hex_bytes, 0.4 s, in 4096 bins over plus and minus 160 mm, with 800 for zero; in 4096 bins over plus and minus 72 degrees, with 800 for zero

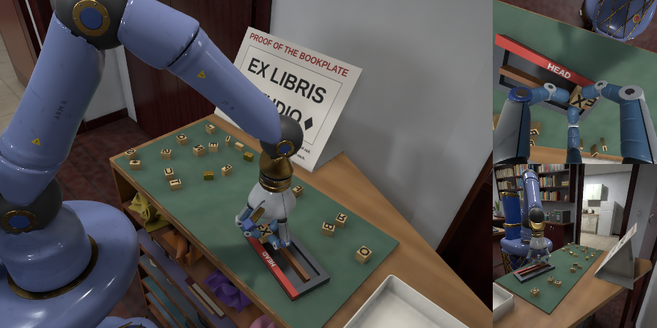R 65 593 505, -2 100 -1, -49 0 87, 24, tips 0 -18 130, 20 8 132, -19 8 132. Base. Camera 642, 2 62 78, 100 -4 0

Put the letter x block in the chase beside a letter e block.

7C882784F800800800EF9800800800800800800800800800800800800
